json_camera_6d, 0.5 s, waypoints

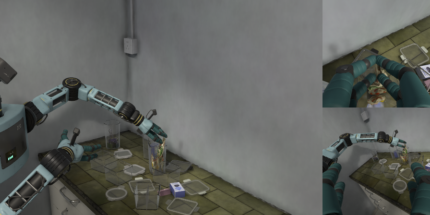R -289 130 1385, 13 -17 98, 92 40 -6, 112, tips 19 -66 131, 19 66 131, -19 66 131, -19 -66 131. L 4 149 1905, 77 60 22, 7 26 -96, 0, tips 19 4 131, 19 -6 132, -19 -8 133, -19 10 133. Camera 896, 0 -95 -30
{"right": {"position": [-0.289, 0.130, 1.385], "rotation": [0.377, -0.902, -0.208, 0.916, 0.396, -0.057], "gripper": 0.112, "thumb": [0.019, -0.066, 0.131], "index": [0.019, 0.066, 0.131], "middle": [-0.019, 0.066, 0.131], "ring": [-0.019, -0.066, 0.131]}, "left": {"position": [0.004, 0.149, 1.905], "rotation": [0.637, -0.754, -0.160, 0.070, 0.263, -0.962], "gripper": 0.000, "thumb": [0.019, 0.004, 0.131], "index": [0.019, -0.006, 0.132], "middle": [-0.019, -0.008, 0.133], "ring": [-0.019, 0.010, 0.133]}}

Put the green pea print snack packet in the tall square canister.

{"right": {"position": [-0.290, 0.130, 1.385], "rotation": [0.377, -0.902, -0.209, 0.917, 0.396, -0.057], "gripper": 0.112, "thumb": [0.019, -0.066, 0.131], "index": [0.019, 0.066, 0.131], "middle": [-0.019, 0.066, 0.131], "ring": [-0.019, -0.066, 0.131]}, "left": {"position": [0.004, 0.158, 1.907], "rotation": [0.638, -0.753, -0.159, 0.070, 0.262, -0.962], "gripper": 0.000, "thumb": [0.019, -0.009, 0.124], "index": [0.019, 0.017, 0.119], "middle": [-0.019, 0.017, 0.120], "ring": [-0.019, -0.016, 0.119]}}
